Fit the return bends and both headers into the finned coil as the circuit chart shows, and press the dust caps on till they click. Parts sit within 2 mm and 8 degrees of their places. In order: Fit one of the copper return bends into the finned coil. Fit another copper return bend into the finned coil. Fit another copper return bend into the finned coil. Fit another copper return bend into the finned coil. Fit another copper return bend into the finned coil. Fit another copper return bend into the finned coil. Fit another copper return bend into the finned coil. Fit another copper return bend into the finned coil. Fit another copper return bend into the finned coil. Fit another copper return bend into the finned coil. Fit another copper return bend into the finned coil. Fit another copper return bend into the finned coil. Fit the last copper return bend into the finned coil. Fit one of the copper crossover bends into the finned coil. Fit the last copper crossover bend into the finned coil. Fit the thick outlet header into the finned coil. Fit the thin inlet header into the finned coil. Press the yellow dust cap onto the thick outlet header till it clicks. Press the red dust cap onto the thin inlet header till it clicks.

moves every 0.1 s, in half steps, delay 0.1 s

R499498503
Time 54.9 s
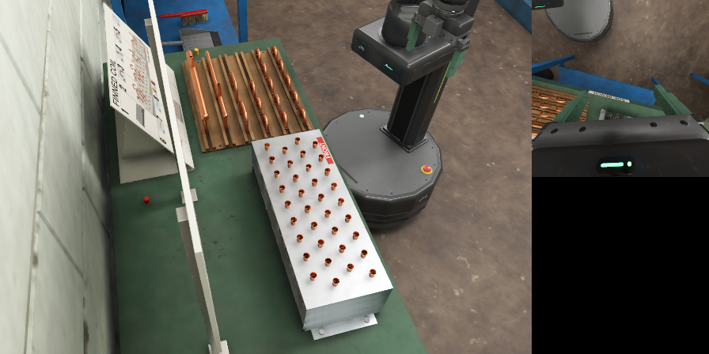C551 R594662469500600500558500419110e613568552

B502503500
B506510500
B512520500
B518530500
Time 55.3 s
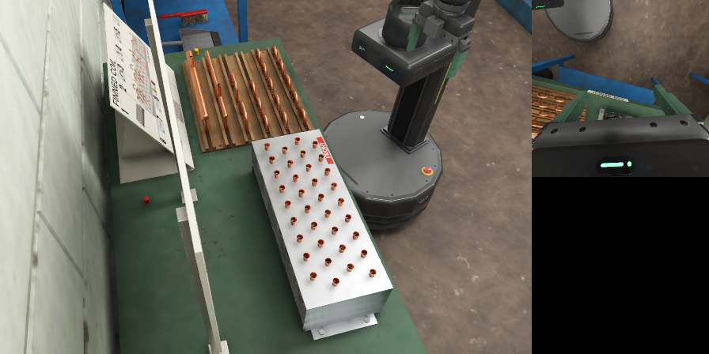C551 R594661466500600500558500419110e613568551

R501502496 B524538500
B528545499
B531551499
B533555500
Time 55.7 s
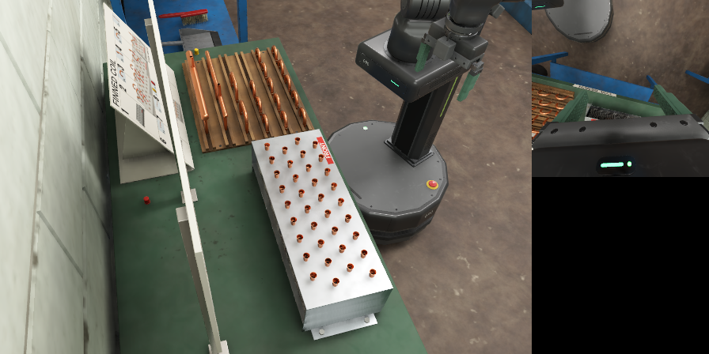C551 R595661446500600500558500419110e614568532

B535556500
B535556499
B533554499
B530551500
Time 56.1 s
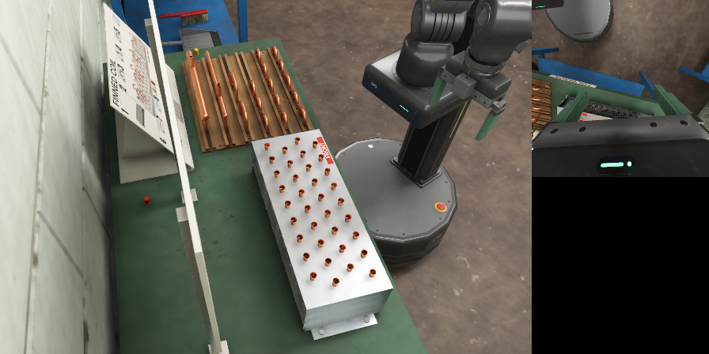C551 R597662413500600500558500419110e616568498

B527545500
B523537500
B518529500
B512520500
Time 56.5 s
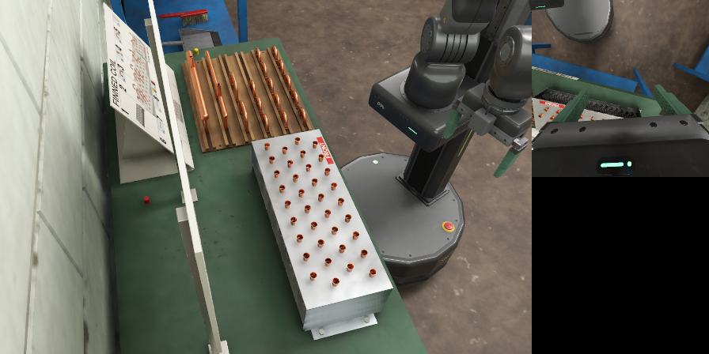C551 R599662394500600500558500419110e618568478

B506510500
hold
hold
hold
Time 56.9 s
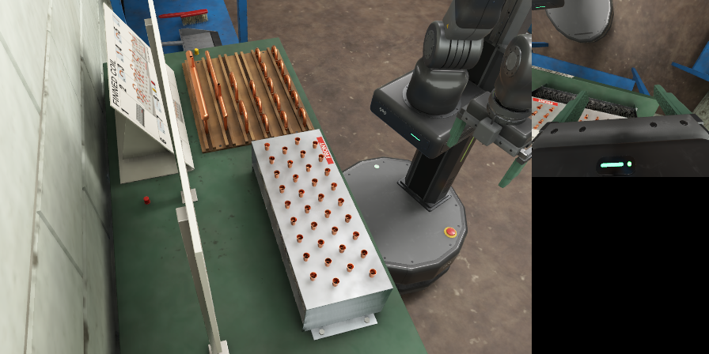C551 R599661392500600500558500419110e618568475

hold
hold
hold
R489502510500496500460
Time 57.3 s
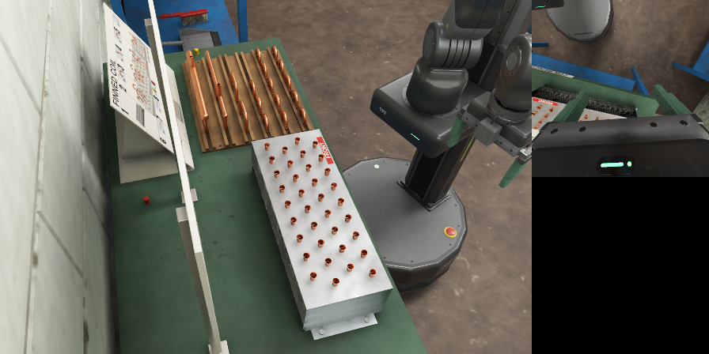C551 R599661391500600500558500419110e618568475

R476504521500490500460
R457508534500482500460
R442510546500476500460
R432514554500470500460
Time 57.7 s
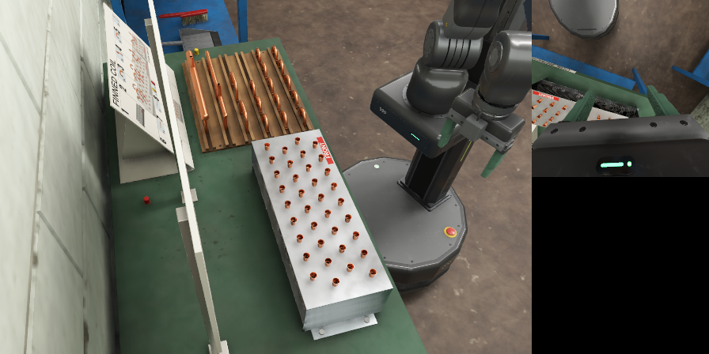C551 R593663396500600500566500425076e617567477

R429514557500468500460
R430514554500470500460
R437512550500474500464
R452510538500480500500
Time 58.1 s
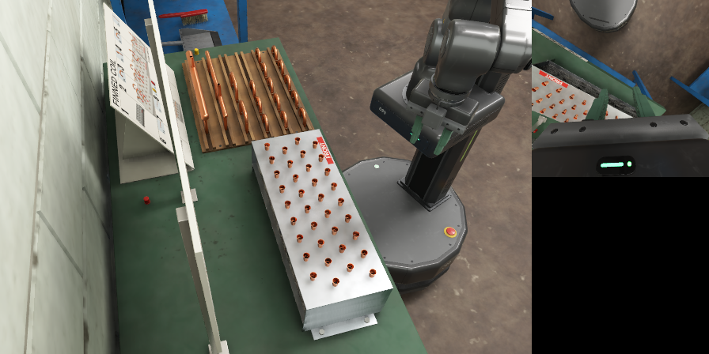C551 R578666408501600500581500442031e614566482

R469506526501486502500
R484502514
hold
R500500500500500500500
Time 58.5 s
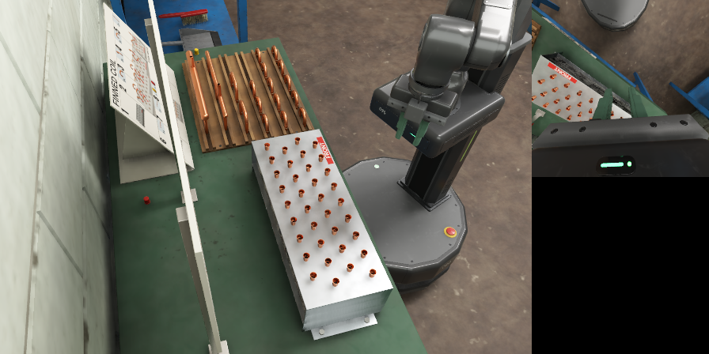C551 R572667412500600500586500449026e613566484

hold
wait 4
R501498504
hold
hold
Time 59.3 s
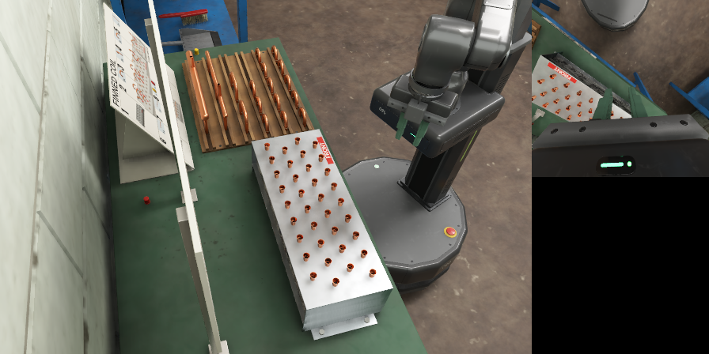C551 R572667412500600500586500449026e613566484

hold
R491506516498496501500
R478516535500490500500
R466528559500484500500
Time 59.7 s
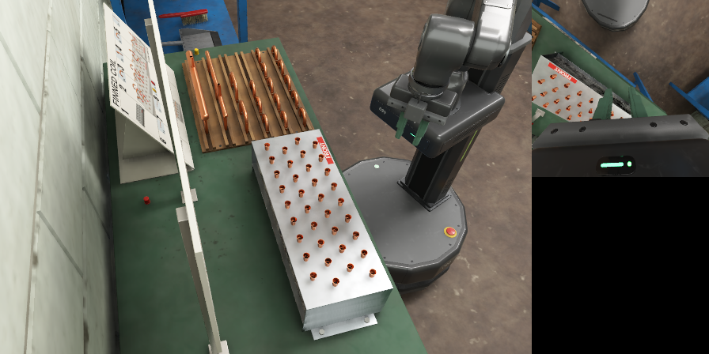C551 R572668413500600500586500450026e613566484

R456536573499478498500
R450540586499474498500
R448542588500474500500
R447544589501474502500
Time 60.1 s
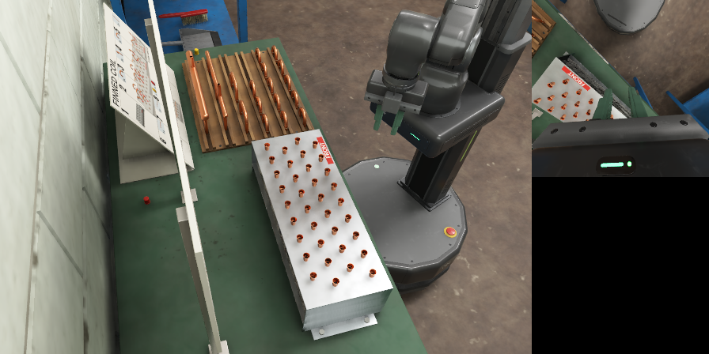C551 R561676431502600500594498466026e611566488

R447544589501474502500
R447544591501474502500
R447544591501474502500
R447546589503474501500
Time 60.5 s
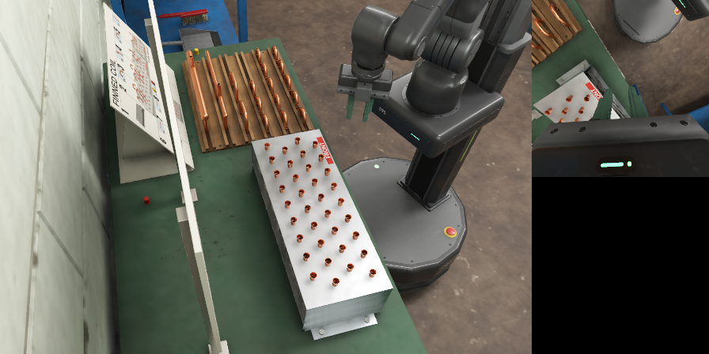C551 R550686450501600499599499485026e606566489

R447546589503474501500
R447544589501474502500
R447546591501474502500
R448548588501474502500
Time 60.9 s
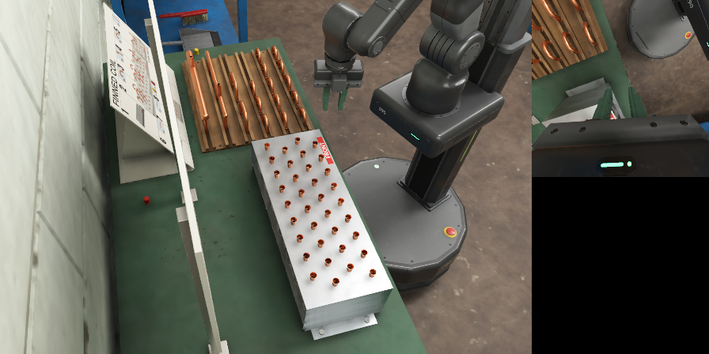C551 R539696469501600499600499504026e595568487

R450552586501476502500
R453558578501478502500
R462562566501480502500
R477556542501488502500
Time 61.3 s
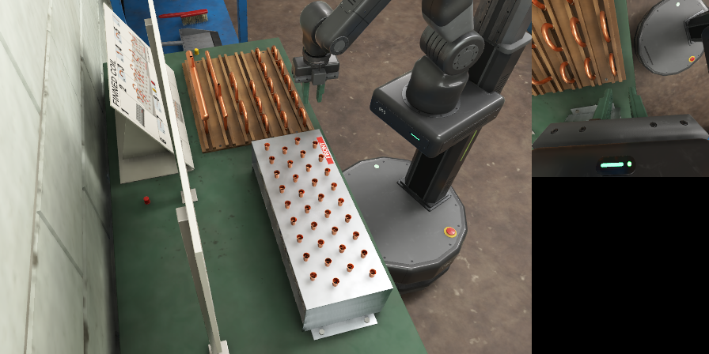C551 R528708486501600499598499521026e578573488

R490544519503494501500
R499526503
R502508499
hold
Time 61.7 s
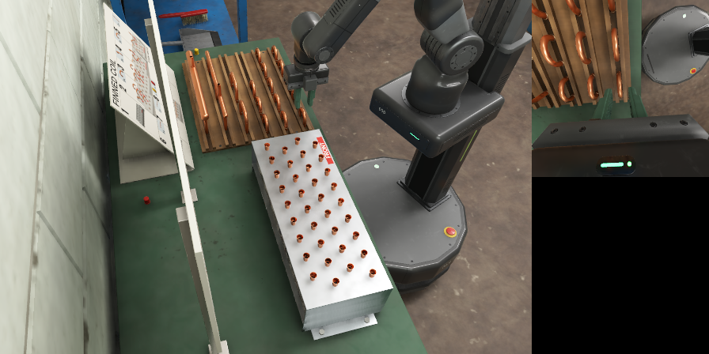C551 R526716490501600500597499526026e571577487

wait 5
R502500499
hold
hold
R502498499
R502504499
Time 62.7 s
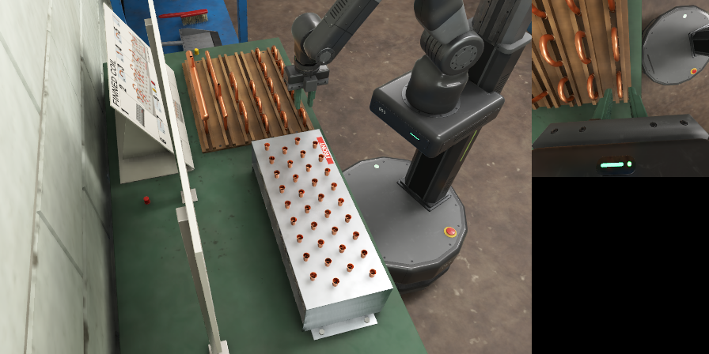C551 R526716490501600500597500525026e571577487

R501514497
R501522497
R499524498
R500520500499500503474
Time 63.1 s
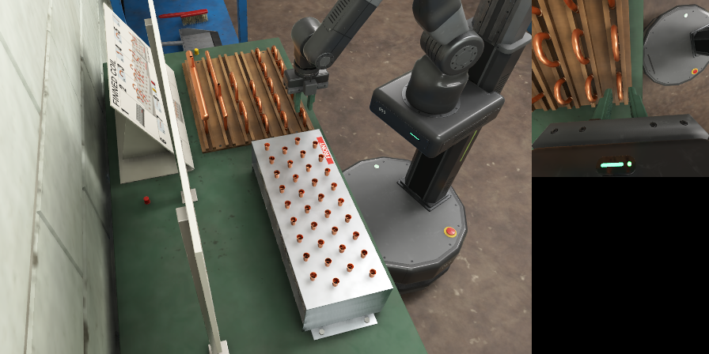C551 R526720489501600500597499525026e568579486

R502512499
hold
hold
hold
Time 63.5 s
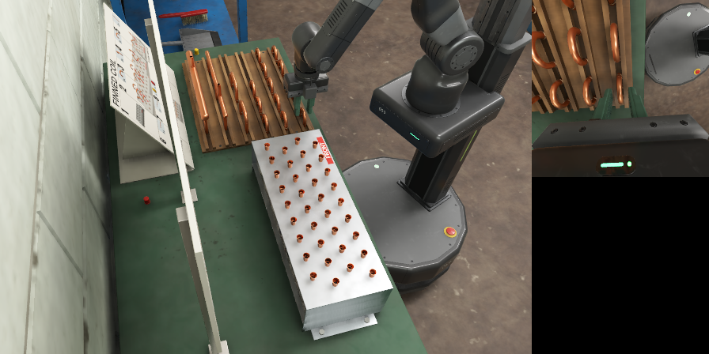C551 R526722489500600499597501525016e566580485

R500500500
hold
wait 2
R503482501
R501460497
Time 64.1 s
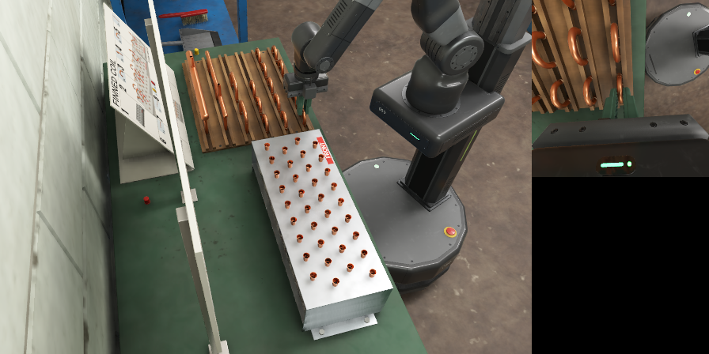C551 R526722489500600499597500525009e566580485

R503436480502504499500
R507424459501510497500
R512422438501516497500
R513428423501518497500
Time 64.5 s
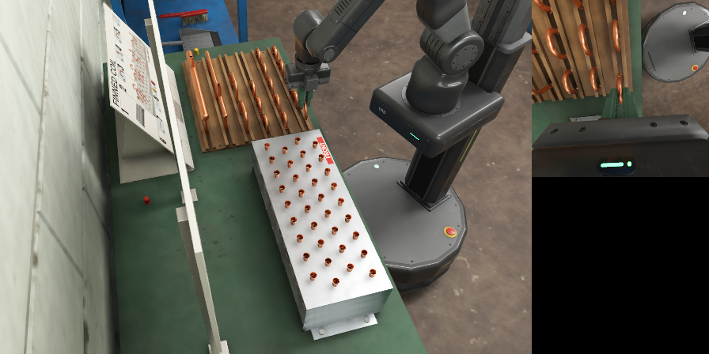C551 R526710485500600500598500522009e578574487

R514436412501520497500
R513440411501522496500
R514446408499522496500
R515452404499522498500
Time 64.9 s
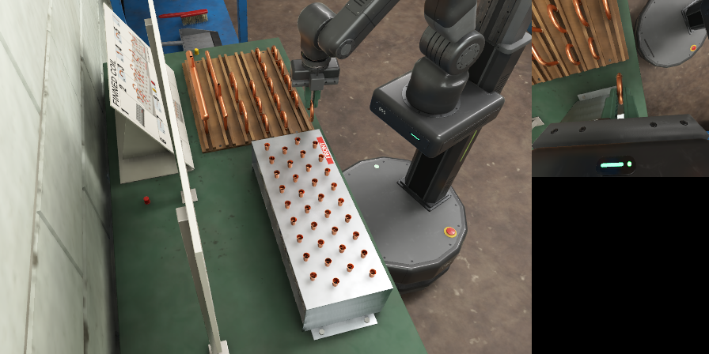C551 R529694465502600502600498505009e591570484

R515462397499522498500
R514470395499522498500
R513478393499522498500
R511482392499524498500
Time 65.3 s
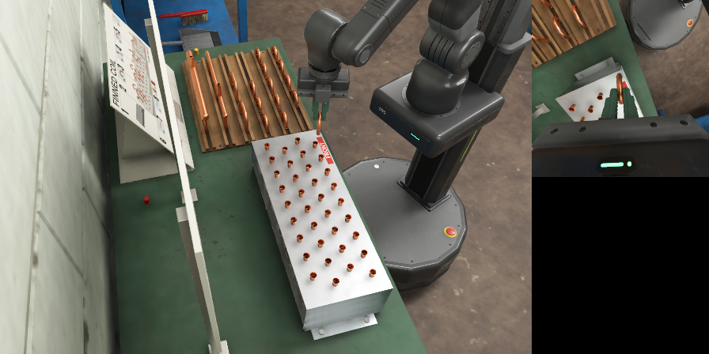C551 R532686443503600501599497489009e593570477

R508486391497524499500
R506490392498522501500
R506492392500522500500
R506492392500524500500
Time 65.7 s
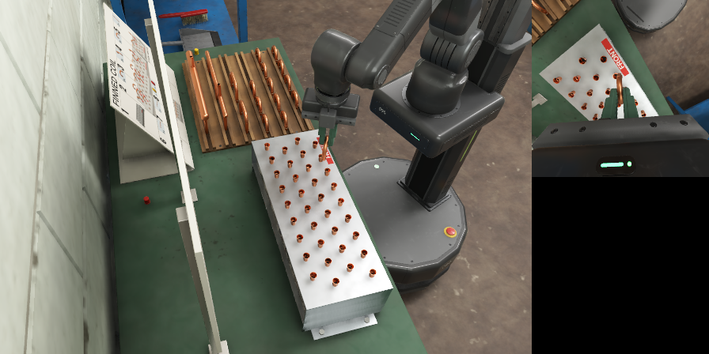C551 R534683422504600501596497474009e592573469

R507492394501524502500
R507492394499522503500
R506492392499522503500
R505492394499524503500
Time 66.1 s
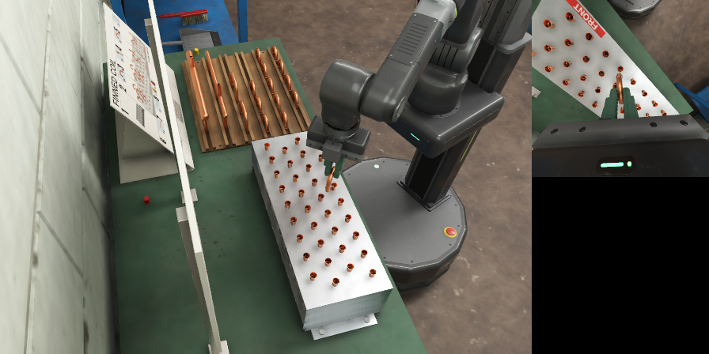C551 R535682395503600501590498456009e589581453

R505494394501524502500
R507496394500522500500
R507500394498522501500
R506502396499524503500
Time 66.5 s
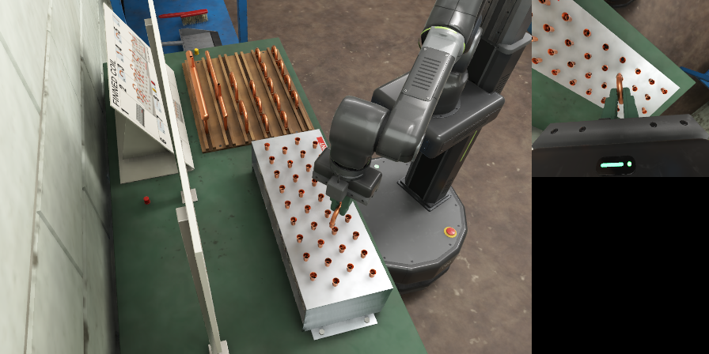C551 R536681375502600502582499442009e588588442

R506510409497522503500
R506522426497516503500
R504532456497510503500
R502536482
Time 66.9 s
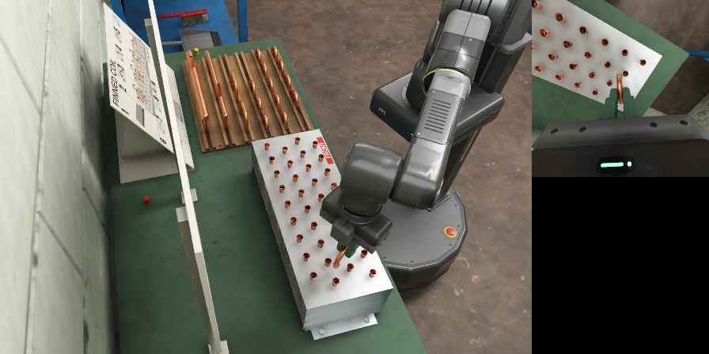C551 R537684355500600501572500430009e587600429

R500522500
hold
hold
R501498502
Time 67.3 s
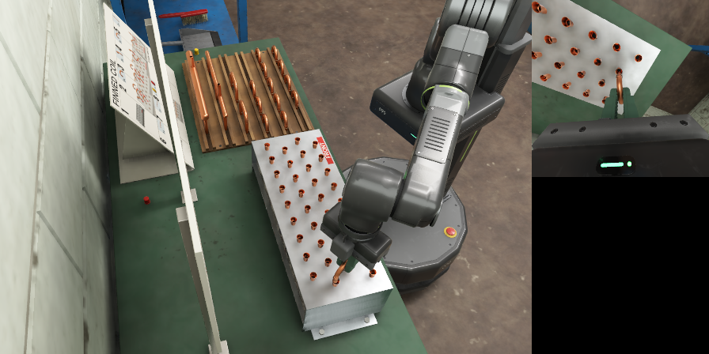C551 R537689352499600500570500429009e587603426

hold
R501500504
R502502506
R502502506
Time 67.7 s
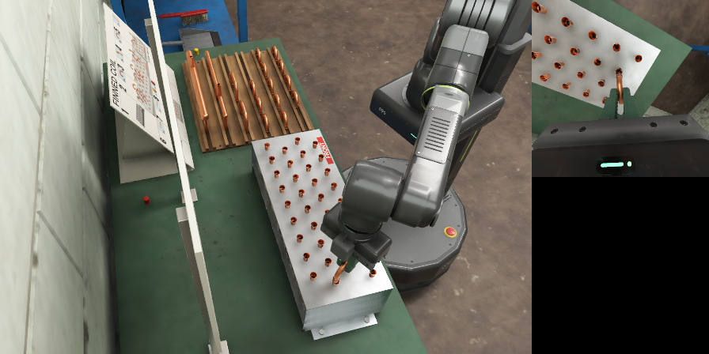C551 R537689352499600500570500429009e587603426

R501502504
R501504504
R501508504
R501508502
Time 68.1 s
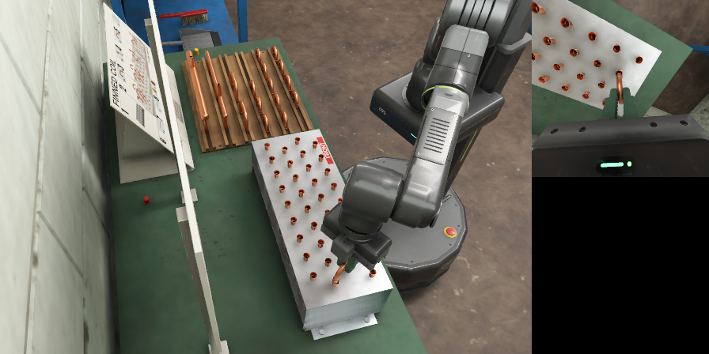C551 R537690352499600500570500429009e587603426

R501506502
R499508503
R499512503
R498516501
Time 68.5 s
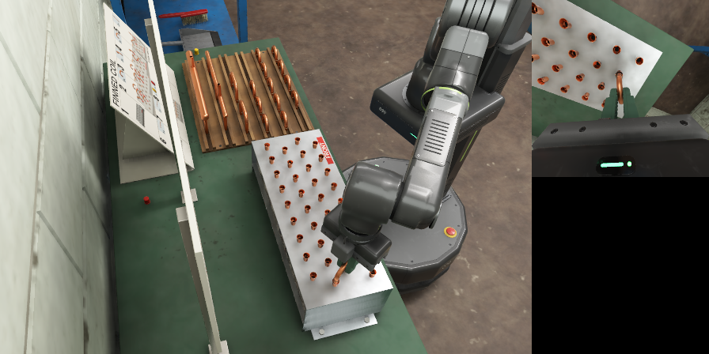C551 R538691353499600500570500429009e587603426

R499498503
hold
R498490501
hold
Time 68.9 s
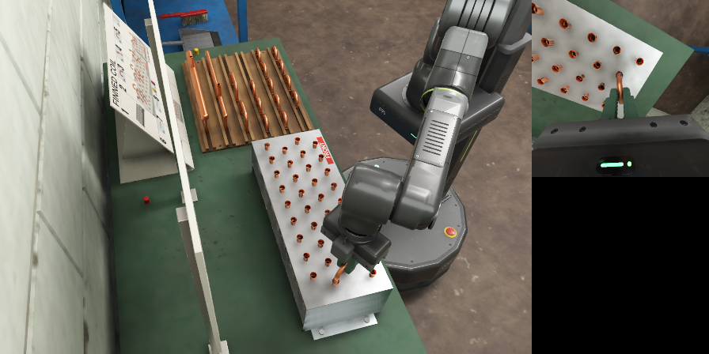C551 R538692353500600500570500429009e586603426

hold
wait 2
R500500500
R501504502
R501506502
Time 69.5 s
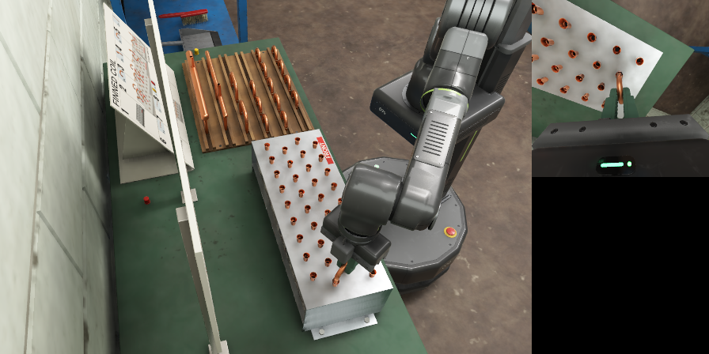C551 R538692353500600501570501429009e586603426

R501506502
hold
hold
R501500502499500498517
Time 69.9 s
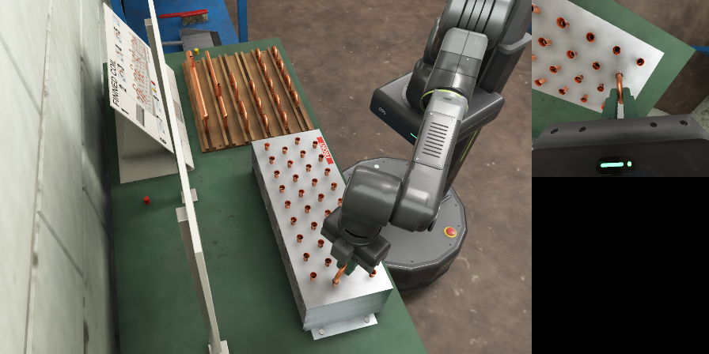C551 R538693353499600500570501429009e586603426

hold
hold
hold
hold
